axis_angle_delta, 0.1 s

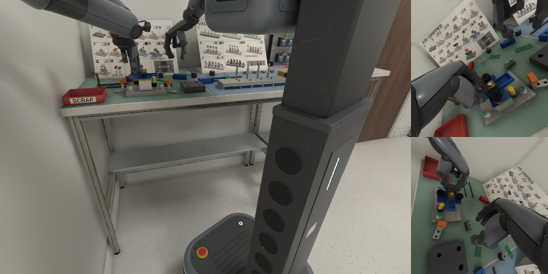R 509 -29 987, 0 0 -100, 88 47 0, 36, tips 17 20 124, 26 73 125, 6 73 125, -13 40 66. L 534 143 944, 4 -8 -100, -90 43 -7, 13, tips 17 -32 123, 25 -62 125, 6 -62 124, -14 -42 56. Base. Camera -278 454 1104, 68 -55 -48, -63 -78 1

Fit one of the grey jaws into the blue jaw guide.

right position: 0.0 0.0 0.0; gripper: 3.7; thumb: 0.0 0.0 0.0; index: 0.0 0.0 0.0; middle: 0.0 0.0 0.0; ring: 0.0 0.0 0.0
left position: 0.1 -0.1 -0.2; rotation: 0.13 0.99 -0.03 1.4; gripper: 0.0; thumb: 0.2 -2.0 -0.7; index: -0.1 1.2 -0.4; middle: 0.0 0.9 -0.3; ring: 0.0 0.0 0.0
base: 0.0 0.0 0.0
